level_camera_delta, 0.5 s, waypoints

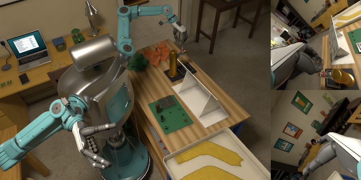R -145 581 317, 99 0 -16, -15 29 -94, 96, tips 15 -12 123, 21 106 124, 4 106 125. L 209 881 1248, 0 100 -2, -83 1 56, 26, tips 15 -27 124, 24 -69 125, 7 -68 125. Base. Camera 1223, -8 73 68, 99 11 0

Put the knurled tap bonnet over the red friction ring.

R500500500 L530552539500463502485t502478493i498514496m499510497 B500500500
